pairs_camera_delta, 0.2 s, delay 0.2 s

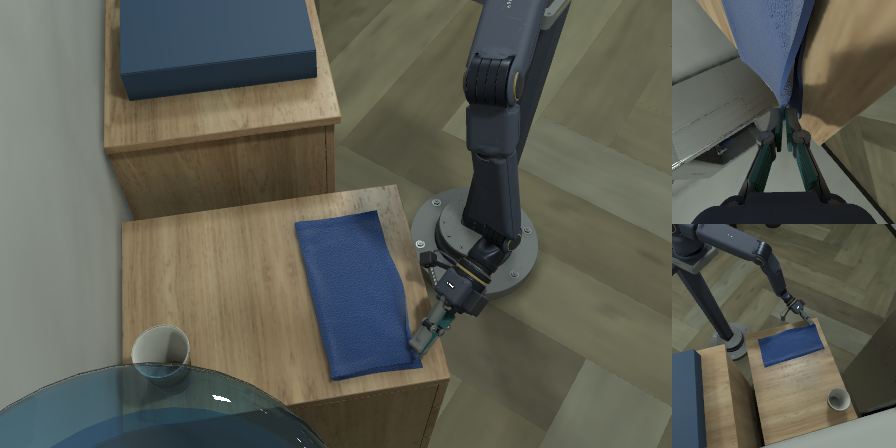R 144 201 1216, -58 81 7, 56 34 75, 4. Camera 1754, -1 -56 -83

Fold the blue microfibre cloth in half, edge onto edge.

position x=-3 y=-2 z=-4 grip=+20
